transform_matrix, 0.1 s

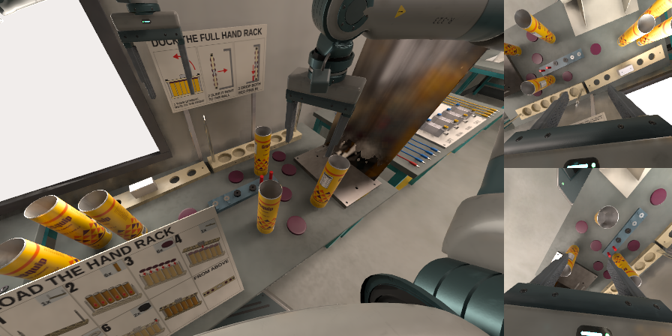R 436 -230 350, 7 -9 -99, 71 70 -2, 96. L 656 105 421, -5 -1 -100, -6 100 -1, 96. Base. Camera 133 -18 624, 66 -14 -73, -21 -98 0
right matrix: -0.698 0.713 0.065 0.436 0.707 0.701 -0.094 -0.230 -0.113 -0.020 -0.993 0.350; gripper: 0.096
left matrix: -0.997 -0.057 -0.053 0.656 -0.057 0.998 -0.009 0.105 0.053 -0.006 -0.999 0.421; gripper: 0.096
base: 0.000 0.000 0.000

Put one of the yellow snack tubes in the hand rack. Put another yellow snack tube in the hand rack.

right matrix: -0.637 0.756 0.148 0.517 0.730 0.654 -0.199 -0.212 -0.247 -0.019 -0.969 0.322
left matrix: -0.985 -0.119 -0.126 0.605 -0.116 0.993 -0.025 0.162 0.129 -0.010 -0.992 0.384
